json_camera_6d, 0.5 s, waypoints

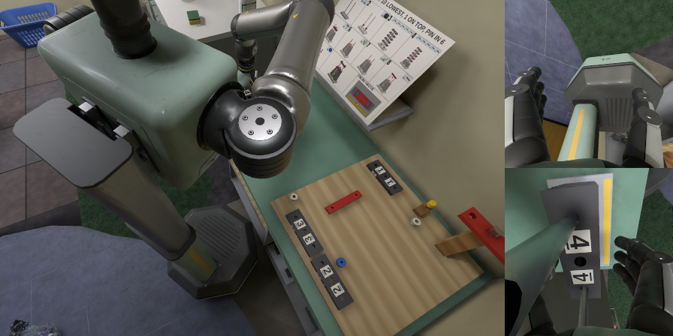R -24 -299 1026, -1 50 86, -91 36 -22, 83, tips 0 -55 145, 23 45 147, 0 45 147, -23 45 147. L -555 174 1315, -1 68 74, 75 -48 46, 126, tips 0 76 145, 23 -74 147, 0 -74 147, -23 -74 147. Base. Camera 1701, 2 -51 -86
{"right": {"position": [-0.024, -0.299, 1.026], "rotation": [0.422, 0.787, -0.451, -0.906, 0.359, -0.223], "gripper": 0.083, "thumb": [0.000, -0.055, 0.145], "index": [0.023, 0.045, 0.147], "middle": [0.000, 0.045, 0.147], "ring": [-0.023, 0.045, 0.147]}, "left": {"position": [-0.555, 0.174, 1.315], "rotation": [-0.666, -0.556, 0.498, 0.746, -0.484, 0.457], "gripper": 0.126, "thumb": [0.000, 0.076, 0.145], "index": [0.023, -0.074, 0.147], "middle": [0.000, -0.074, 0.147], "ring": [-0.023, -0.074, 0.147]}, "base": [0.000, 0.000, 0.000]}

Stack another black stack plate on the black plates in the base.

{"right": {"position": [-0.023, -0.356, 0.930], "rotation": [0.422, 0.786, -0.451, -0.907, 0.359, -0.223], "gripper": 0.078, "thumb": [0.000, -0.049, 0.145], "index": [0.023, 0.045, 0.147], "middle": [0.000, 0.045, 0.147], "ring": [-0.023, 0.045, 0.147]}, "left": {"position": [-0.554, 0.174, 1.315], "rotation": [-0.666, -0.555, 0.499, 0.746, -0.484, 0.457], "gripper": 0.126, "thumb": [0.000, 0.076, 0.145], "index": [0.023, -0.074, 0.147], "middle": [0.000, -0.074, 0.147], "ring": [-0.023, -0.074, 0.147]}, "base": [0.000, 0.000, 0.000]}
